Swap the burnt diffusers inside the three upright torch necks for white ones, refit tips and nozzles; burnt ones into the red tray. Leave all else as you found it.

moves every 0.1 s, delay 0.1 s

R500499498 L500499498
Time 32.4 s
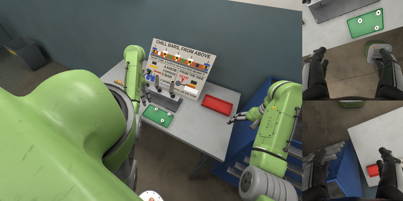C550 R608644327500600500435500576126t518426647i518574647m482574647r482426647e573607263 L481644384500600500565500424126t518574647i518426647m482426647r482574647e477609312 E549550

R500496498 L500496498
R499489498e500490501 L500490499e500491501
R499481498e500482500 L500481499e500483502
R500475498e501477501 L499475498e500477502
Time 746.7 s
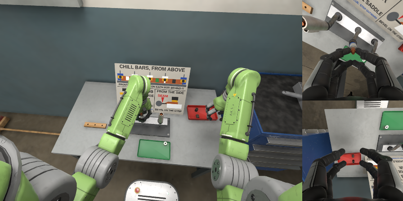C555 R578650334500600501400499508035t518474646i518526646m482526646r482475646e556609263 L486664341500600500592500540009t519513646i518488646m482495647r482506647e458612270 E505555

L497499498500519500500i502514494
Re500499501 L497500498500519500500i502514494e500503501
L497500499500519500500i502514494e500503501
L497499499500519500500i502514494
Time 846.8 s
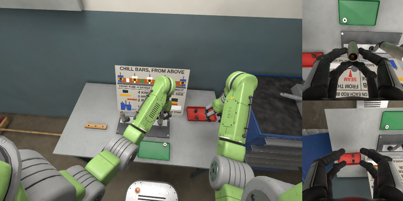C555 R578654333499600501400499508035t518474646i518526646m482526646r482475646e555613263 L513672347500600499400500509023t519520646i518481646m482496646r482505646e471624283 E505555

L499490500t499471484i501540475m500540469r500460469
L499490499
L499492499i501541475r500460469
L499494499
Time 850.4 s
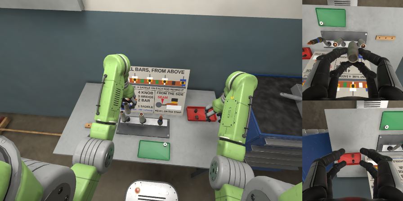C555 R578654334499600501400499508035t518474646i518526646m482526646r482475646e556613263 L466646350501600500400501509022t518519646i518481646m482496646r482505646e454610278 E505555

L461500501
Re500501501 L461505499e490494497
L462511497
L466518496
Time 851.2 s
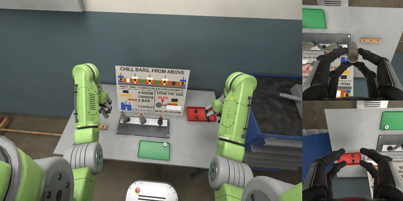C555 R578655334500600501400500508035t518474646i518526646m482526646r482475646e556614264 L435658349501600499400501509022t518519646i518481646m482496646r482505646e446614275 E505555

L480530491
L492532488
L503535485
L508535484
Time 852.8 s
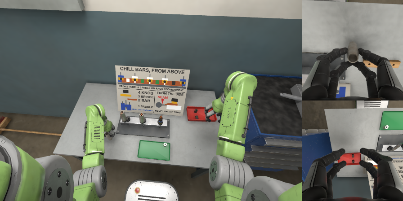C555 R578654334500600501400500508035t518474646i518526646m482526646r482475646e556614264 L432707335500600500400500508022t518519646i518481646m482496646r482505646e448633261 E505555

L500502498i499528487
Li499528487
Li499528487
hold
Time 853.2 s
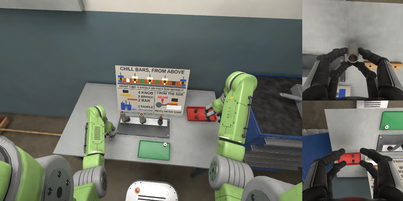C555 R578654334500600501400500508035t518474646i518526646m482526646r482475646e556614264 L432709335500600500400500508022t519519646i518481646m482496646r482505646e448633260 E505555

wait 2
L500500500
L500501500
L500502499
L500502499
L500501499
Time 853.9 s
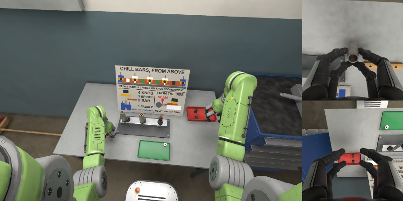C555 R578654334500600501400500508035t518474646i518526646m482526646r482475646e556614264 L432710335500600500400500508022t519519646i518481646m482496646r482505646e448633261 E505555

L500501499
L500501499
L500502499
L500499499
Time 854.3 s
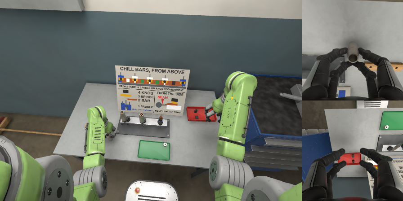C555 R578654334500600501400500508035t518474646i518526646m482526646r482475646e556614264 L432710335500600500400500508022t519519646i518481646m482496646r482505646e447634261 E505555

hold
hold
hold
hold
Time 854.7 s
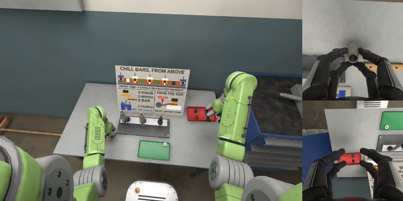C555 R578654334500600501400500508035t518474646i518526646m482526646r482475646e556614264 L432710335500600500400500508022t519519646i518481646m482496646r482505646e448633261 E505555

hold
Lt500490496i500515494m500516492r500484492
L500500500t500499500i500501500m500501500r500499500
Lt500501500i500499500m500499500r500501500
Lt500501500i500499500m500499500r500501500
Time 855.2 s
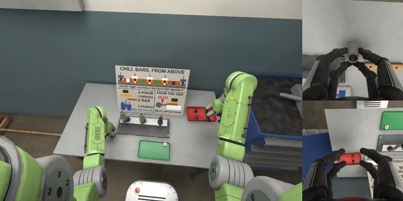C555 R578654334500600501400500508035t518474646i518526646m482526646r482475646e556614264 L432710335500600500400500508023t519520646i518480646m482495647r482506647e447633261 E505555

Lt500502500i500499500m500499499r500501499
Lt500502500i500498500m500498499r500502499
Lt500509500i500491500m500488500r500512500
Lt499514500i500486500m500477500r500523500
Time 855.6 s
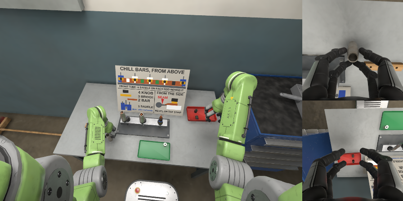C555 R578654334500600501400500508035t518474646i518526646m482526646r482475646e556614264 L432710335500600500400500508030t519523646i518477646m482492646r482509646e447633261 E505555

Lm500478500r500521500
Lt500505500i500494500
Lt500499500i500500501
Lt500497500i500503500
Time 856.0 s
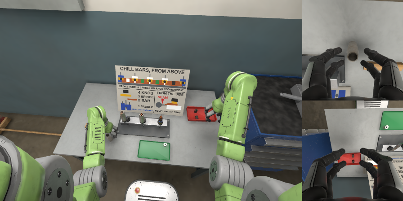C555 R578654334500600501400500508035t518474646i518526646m482526646r482475646e556614264 L432710335500600500400500508054t519535647i518465646m482469647r482531647e447633261 E505555

hold
hold
L500498499
L500495499
L499493499
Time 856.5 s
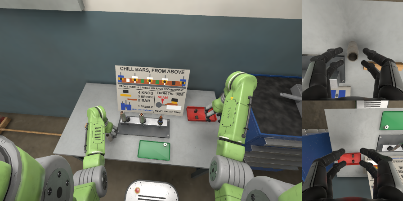C555 R578654334500600501400500508035t518474646i518526646m482526646r482475646e556614264 L432710335500600500400500508049t518532647i518468646m482468647r482532647e448633261 E505555

L499492499
L499491500500501500500t500499500
L500489501500502500500
L500488501500505500500
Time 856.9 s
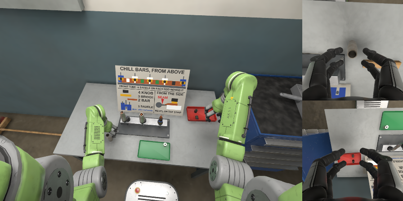C555 R578654334500600501400500508035t518474646i518526646m482526646r482475646e556614264 L431707335500600500400500509048t518532647i518468646m482468647r482532647e448633260 E505555

L500487501500509500500
L500486502500512500500m500501500
L501486502500513500500
L500486504500513500500
